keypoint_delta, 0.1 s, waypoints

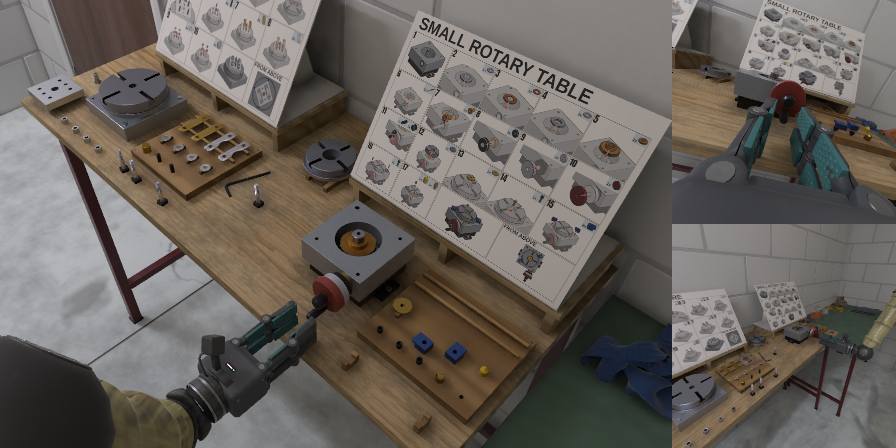R -57 748 521, 70 0 71, 71 0 -70, 30. Base. Camera 1650, 0 71 70, 100 0 0

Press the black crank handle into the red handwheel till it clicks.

R496500497501499499501499499 B500500500
